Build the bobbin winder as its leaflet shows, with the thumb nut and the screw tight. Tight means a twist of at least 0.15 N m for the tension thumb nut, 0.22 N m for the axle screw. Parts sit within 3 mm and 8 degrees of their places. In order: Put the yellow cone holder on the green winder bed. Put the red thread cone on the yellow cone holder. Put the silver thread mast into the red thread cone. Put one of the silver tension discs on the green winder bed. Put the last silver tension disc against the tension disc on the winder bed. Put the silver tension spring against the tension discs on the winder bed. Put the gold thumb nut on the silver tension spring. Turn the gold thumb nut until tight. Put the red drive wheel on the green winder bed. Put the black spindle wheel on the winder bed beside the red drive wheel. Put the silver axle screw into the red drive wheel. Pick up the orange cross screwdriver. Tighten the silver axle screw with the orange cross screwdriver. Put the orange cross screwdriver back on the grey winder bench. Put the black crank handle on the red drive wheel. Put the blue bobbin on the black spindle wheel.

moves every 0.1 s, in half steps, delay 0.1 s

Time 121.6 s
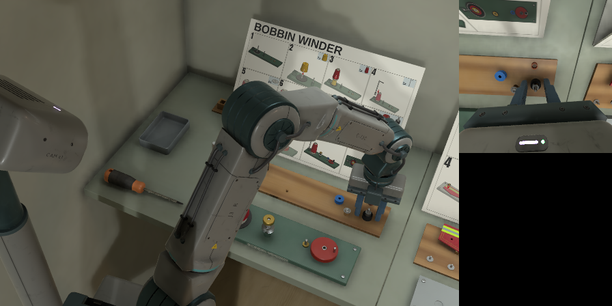C546 R585760455501600506595501469021e518655416

hold
hold
R500492500500500500492
R500482500
R496466498500496500500
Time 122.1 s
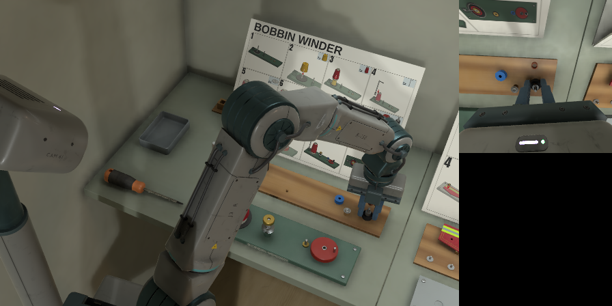C546 R585759455501600506595501469021e517655416

R488454494500488500500
R475452485500470500500
R462460477500448500500
R452474470500434500500
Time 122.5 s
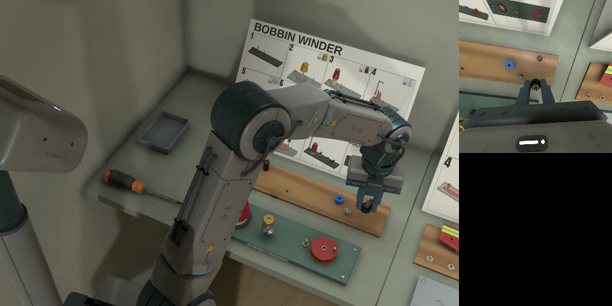C546 R580750453500600506599501489021e512650409

R447484469498430501500
R444492468498428501500
R442498469500428500500
R443500466500428500500
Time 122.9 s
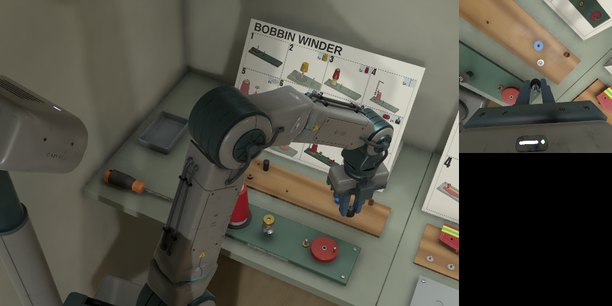C546 R568748447497600505592501539021e504646400

R445500465500428500500
R444502468498428501500
R445506470500430500500
R446510471500440500500
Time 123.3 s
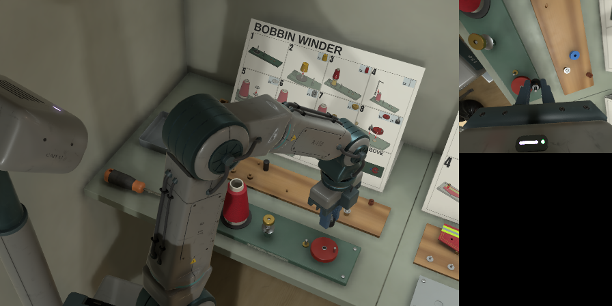C546 R555749441495600503561501579021e496643392

R450514469500458500500
R460518474498476501500
R474520484
R488516494
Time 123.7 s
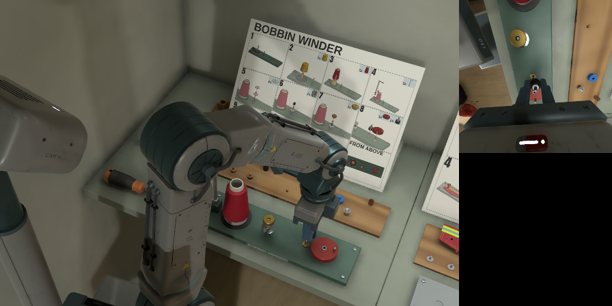C546 R547752436494600501543501590021e491642387

hold
hold
R500500500
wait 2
R498502501500500500490
hold
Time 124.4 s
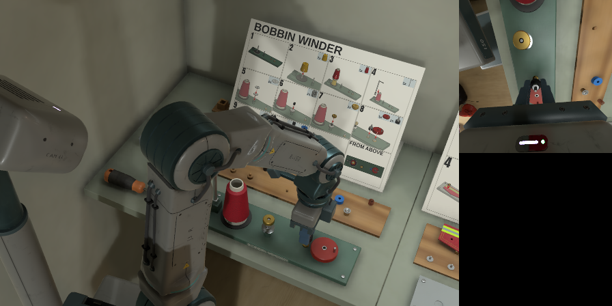C546 R546753435494600501544502590021e492642388

R498504501
R498504501
R498504501
R500504500
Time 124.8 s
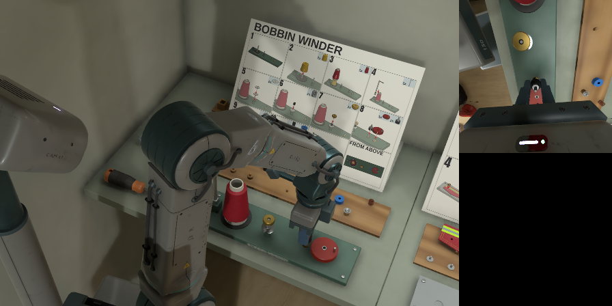C546 R546754436494600501544502590021e492642388

R500506500
R500506500
R500506500
R498508501
R498512501
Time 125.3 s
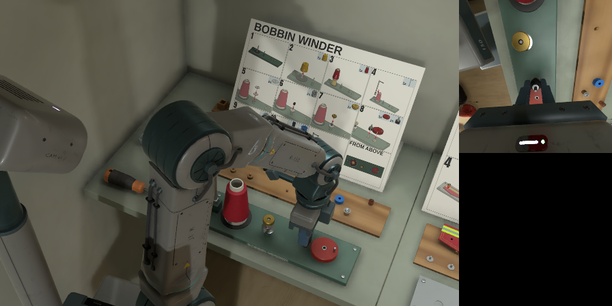C546 R546755436494600501544501590021e492642388

R500500500
hold
hold
hold
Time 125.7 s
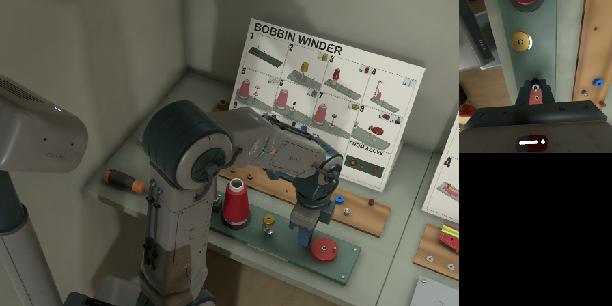C546 R546755436494600501544502590021e492642388

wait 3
R502502499
hold
R501502502
R498500504
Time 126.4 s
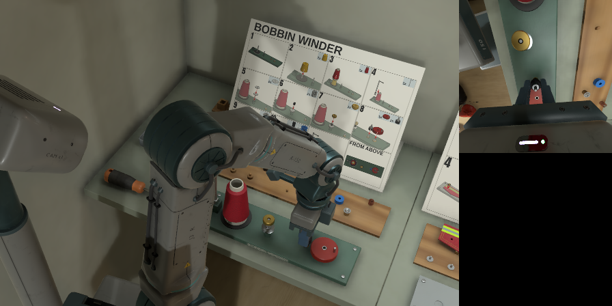C546 R546755436494600501544502590021e492642389

hold
R497500502
R496500501
R496500498
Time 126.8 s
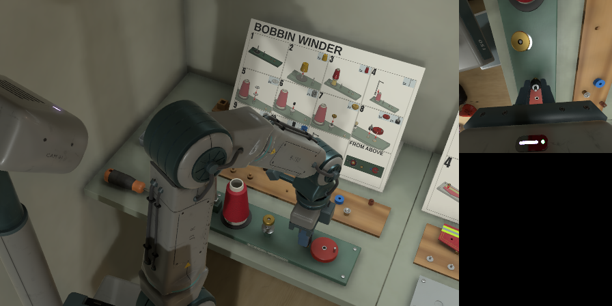C546 R546755436494600501544502590021e492642388

R498500497
R501500497
R503500498
R504502499500500500500
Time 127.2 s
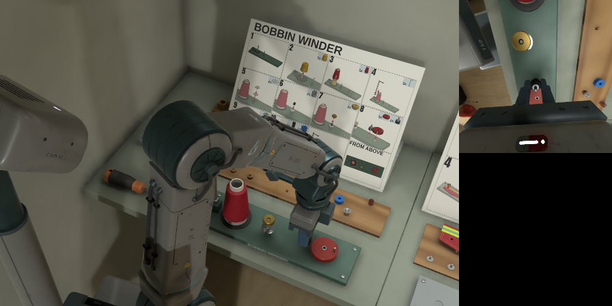C546 R546755435494600501544501590021e492642388

R501502502
R500504500
R500508500
R498510501
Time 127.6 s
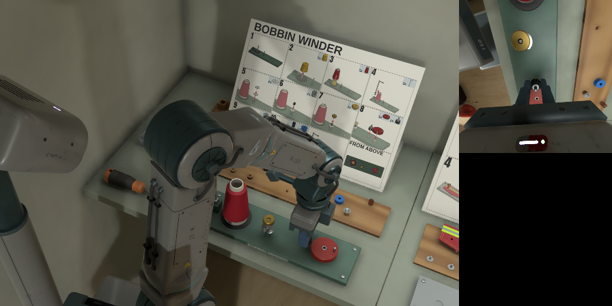C546 R546756435494600501544501590021e493643389

R498510501
R498508501
R498508501
R498508501
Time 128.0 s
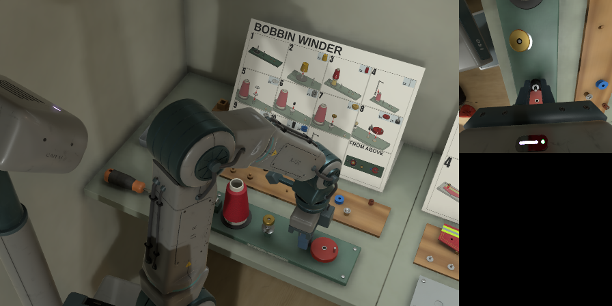C546 R546758435495600501544501590021e494643390

hold
hold
R498502501501500502515
R498502501501500502511
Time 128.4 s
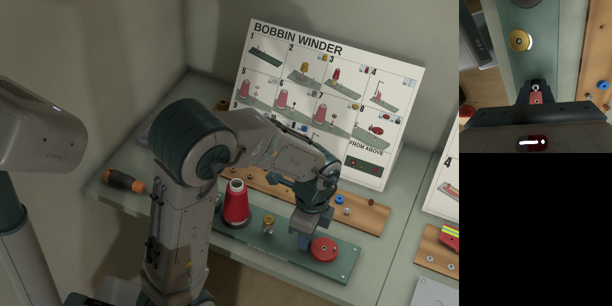C546 R546758435494600501544501590032e494643390

hold
hold
hold
R500486500
R500472500
